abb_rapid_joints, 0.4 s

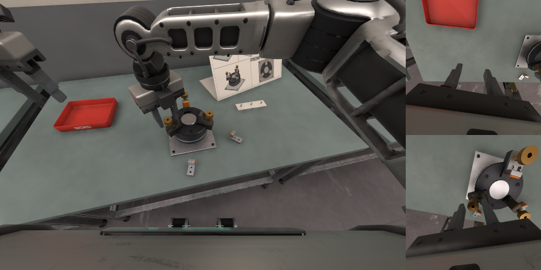R joints 97 -4 -93 84 -83 87 -131, 376 103 996, 0 0 -100, 63 -78 0, 38. L joints 99 77 -79 110 -81 108 -146, 371 371 1083, 0 0 -100, 0 -100 0, 50. Torso joints 430. Base. Head 0 55. Camera 112 0 1293, 57 0 -82, 0 -100 0
T_ROB_R: MoveAbsJ [96.7,-3.7,-93.3,84.2,-83.0,87.2,-131.3], vmax, fine, tool0;
T_ROB_R: g_MoveTo 38.0;
T_ROB_L: MoveAbsJ [99.2,77.1,-79.5,109.6,-81.0,107.6,-146.0], vmax, fine, tool0;
T_ROB_L: g_MoveTo 50.0;
Set_torso [430.5];
Set_base [0.0,0.0,0.0];
Set_head [0.0,55.1];

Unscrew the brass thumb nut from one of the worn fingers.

T_ROB_R: MoveAbsJ [97.4,-4.0,-94.1,83.9,-82.1,86.5,-102.7], vmax, fine, tool0;
Set_base [-0.1,0.0,0.0];
